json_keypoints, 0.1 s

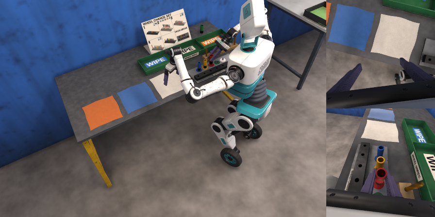R 389 -54 900, 31 63 -71, 89 -45 0, 29. L 414 410 1019, 21 0 -98, 0 -100 0, 128. Base. Camera -493 1416 2264, 47 -46 -76, -76 -64 -8
{"right": {"points": [351.4, -129.9, 985.1, 367.0, -43.1, 900.1, 410.9, -65.1, 899.8]}, "left": {"points": [389.6, 409.9, 1136.2, 414.4, 335.7, 1018.9, 414.3, 483.7, 1018.7]}, "base": [0.0, 0.0, 0.000]}

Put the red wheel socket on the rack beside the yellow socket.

{"right": {"points": [351.5, -130.0, 980.0, 379.8, -49.5, 895.0, 398.1, -58.7, 894.9]}, "left": {"points": [389.5, 409.8, 1136.3, 414.4, 335.7, 1019.0, 414.2, 483.7, 1018.8]}, "base": [-0.1, -0.1, 0.000]}
